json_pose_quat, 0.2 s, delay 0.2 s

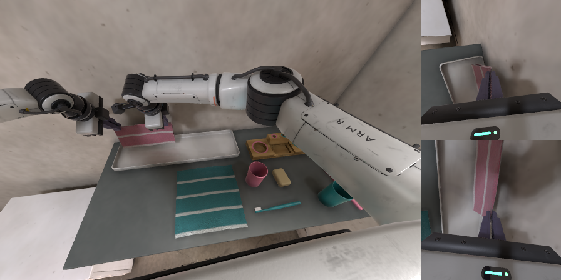R 624 93 148, 52 -3 -85, 85 -4 52, 4. L 632 287 149, 52 -2 -85, 85 -4 52, 4. Base. Head -11 49. Camera 147 -14 546, 65 -12 -75, -18 -98 0
{"right": {"position": [0.624, 0.093, 0.148], "rotation": [0.197, 0.695, 0.666, 0.186], "gripper": 0.004}, "left": {"position": [0.632, 0.287, 0.149], "rotation": [0.196, 0.695, 0.666, 0.187], "gripper": 0.004}, "base": [0.000, 0.000, 0.000], "head": [-0.184, 0.850]}

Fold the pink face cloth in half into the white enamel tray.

{"right": {"position": [0.624, 0.093, 0.137], "rotation": [0.198, 0.695, 0.665, 0.186], "gripper": 0.006}, "left": {"position": [0.633, 0.287, 0.138], "rotation": [0.196, 0.695, 0.666, 0.188], "gripper": 0.001}}
